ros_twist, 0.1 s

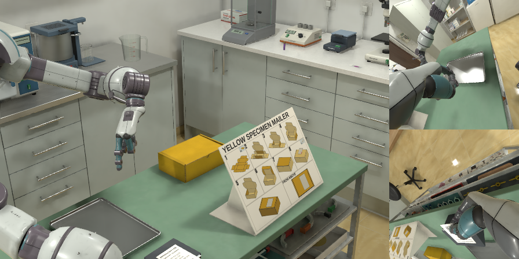R 792 -483 954, 24 97 0, 0 0 -100, 0, tips 22 50 153, 25 65 154, 8 54 81. L 565 18 1036, 10 -2 -99, 14 99 0, 0, tips 44 -96 117, 40 -136 150, 7 -50 80. Base. Camera 886 -1625 1905, -5 90 -42, 100 5 -2

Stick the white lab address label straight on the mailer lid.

right_twist: {linear: {x: 0.009, y: -0.006, z: 0.006}, angular: {x: 0.00, y: 0.00, z: 0.00}}
right_gripper: {position: 0.000}
right_thumb: {thumb_x: 0.000, thumb_y: 0.000, thumb_z: 0.000}
right_index: {index_x: 0.000, index_y: 0.000, index_z: 0.000}
right_middle: {middle_x: 0.000, middle_y: 0.000, middle_z: 0.000}
left_twist: {linear: {x: 0.000, y: 0.000, z: 0.000}, angular: {x: 0.00, y: 0.00, z: 0.00}}
left_gripper: {position: 0.000}
left_thumb: {thumb_x: 0.000, thumb_y: 0.000, thumb_z: 0.000}
left_index: {index_x: 0.000, index_y: 0.000, index_z: 0.000}
left_middle: {middle_x: 0.000, middle_y: 0.000, middle_z: 0.000}
cmd_vel: {linear: {x: 0.000, y: 0.000}, angular: {z: 0.00}}
